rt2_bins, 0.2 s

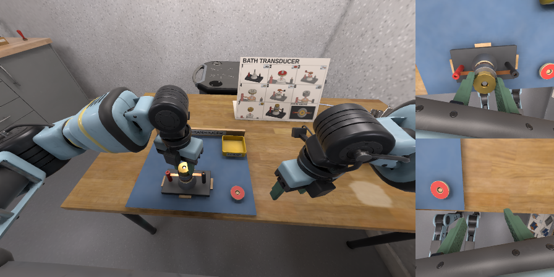R 381 -195 121, 0 0 -100, 26 -97 0, 67. L 441 88 113, -1 -1 -100, -30 -96 1, 36. Base. Camera 220 5 475, 69 4 -72, 6 -100 0

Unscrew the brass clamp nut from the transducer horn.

0 128 128 128 128 128 128 99 128 128 128 128 127 160 184 128 128 128
